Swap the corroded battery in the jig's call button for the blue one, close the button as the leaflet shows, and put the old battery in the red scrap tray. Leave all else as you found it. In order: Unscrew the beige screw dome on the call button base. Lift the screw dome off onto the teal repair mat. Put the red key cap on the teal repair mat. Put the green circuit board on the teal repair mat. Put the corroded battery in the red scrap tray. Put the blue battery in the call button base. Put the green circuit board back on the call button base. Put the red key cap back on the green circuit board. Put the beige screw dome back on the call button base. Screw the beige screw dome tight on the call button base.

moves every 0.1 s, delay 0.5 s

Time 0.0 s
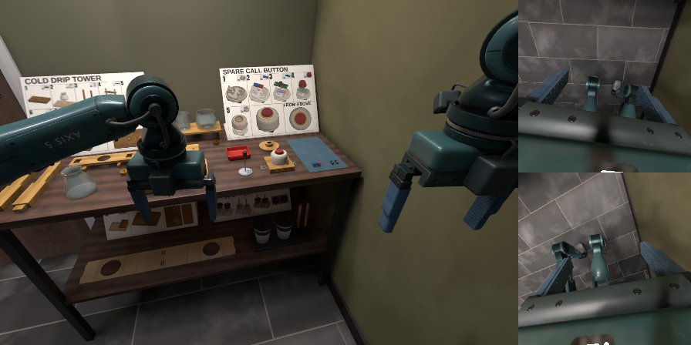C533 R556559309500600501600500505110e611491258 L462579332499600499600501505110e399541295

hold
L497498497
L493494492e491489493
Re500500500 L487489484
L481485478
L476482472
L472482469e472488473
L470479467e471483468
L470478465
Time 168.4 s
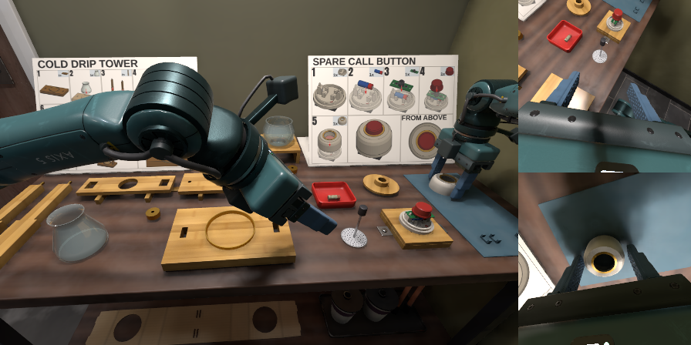C534 R612589367501600500504500400070e605523292 L517556313565571528539501408078e409537301

R500500500500500500490
R500500500500500500490
hold
hold
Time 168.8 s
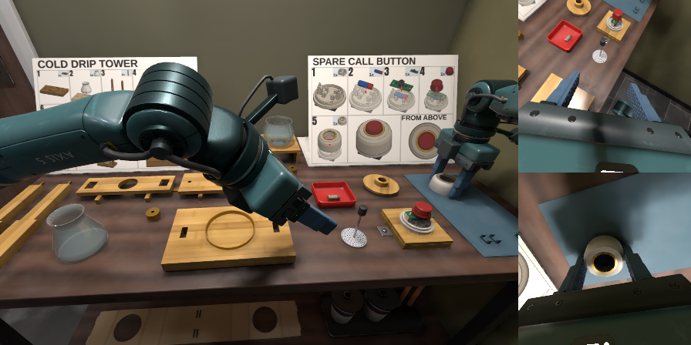C534 R612589367501600501504500400057e605523292 L517556313565571528539501408078e409537301

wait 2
R500494500500498500500
R500488500500495500500
R499481499500491500500
R497478497500487500500
R492480494500484500500
R489484490500482500500
R487486488499481500500
R488487487499481500500
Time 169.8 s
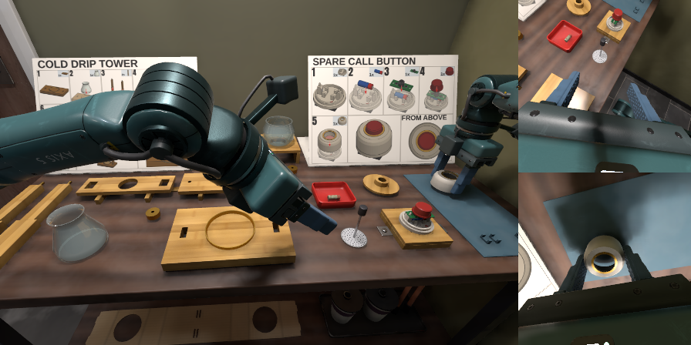C534 R612584367501600501511500401057e605521292 L517556313565571528539501408078e409537301

R487488487500481500500
R487488487500482500500
R487488488500482501500
R486489488499481501500
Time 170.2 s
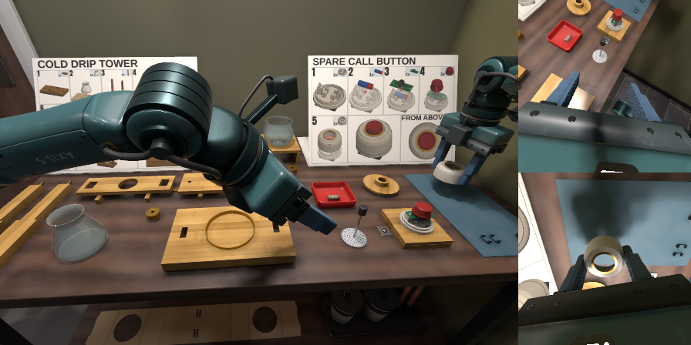C534 R608577363501600501536500407057e607516288 L517556313565571528539501408078e409537301

R486493486499481500500
R484497485500482500500
R484498485500482500500
R484498486500481500500e507502492
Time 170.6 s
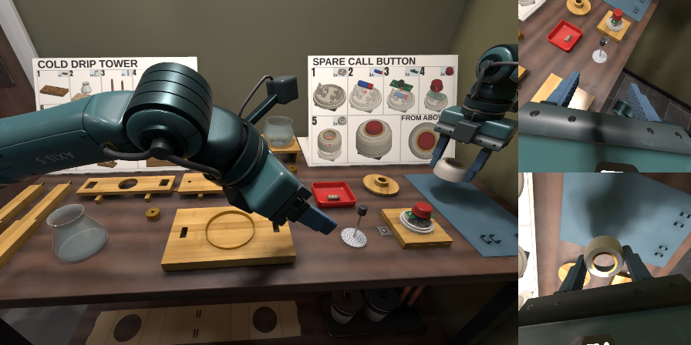C534 R603572358501600501560501420057e610513283 L517556313565571528539501408078e409537301

R483499486500481500500
R483499485499481500500
R483498485499481500500
R484498485500482501500
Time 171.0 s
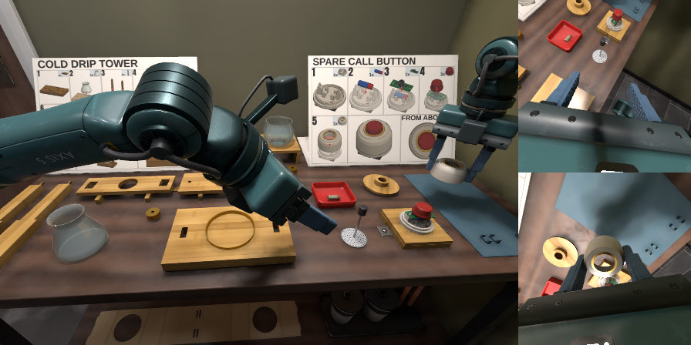C534 R596570352500600501580500439057e613511278 L517556313565571528539501408078e409537301

R484498486500482501500
R484498486500481500500
R484498486499481500500
R486498487500481500500
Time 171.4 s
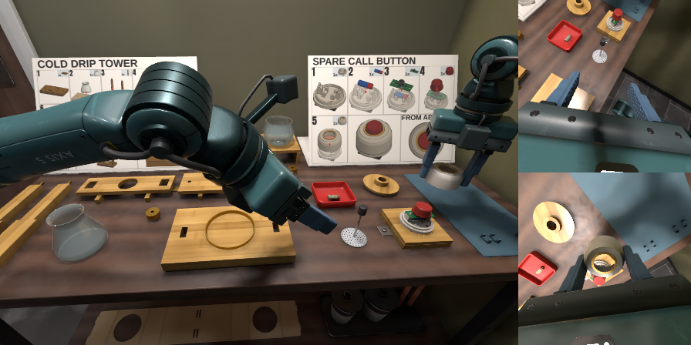C534 R589569346501600501593500464057e615512275 L517556313565571528539501408078e409537301

R488499488500481500500
R490501490500481500500
R491503492499482500500
R493505493499482500500e503506500
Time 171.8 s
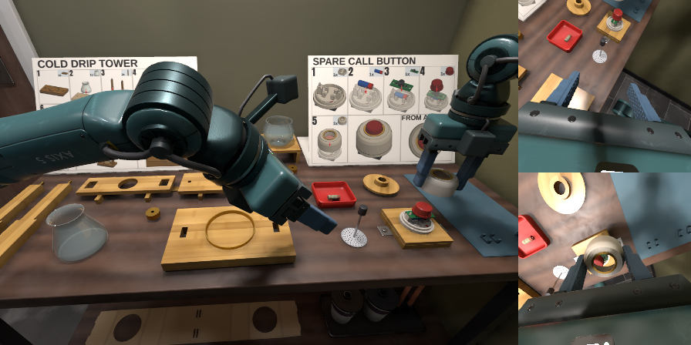C534 R582568340500600501600500491057e617511273 L517556313565571528539501408078e409537301

R496508495500485501500
R499509498500490501500
R500505500500495500500
R500502501
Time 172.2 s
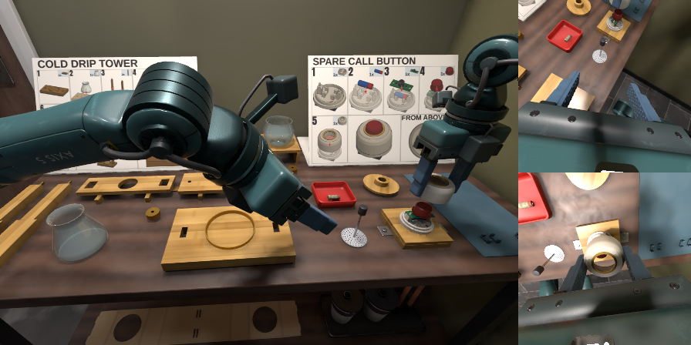C534 R577568335500600501598500519057e618512271 L517556313565571528539501408078e409537301

hold
R500500500500500500500
hold
R500502500
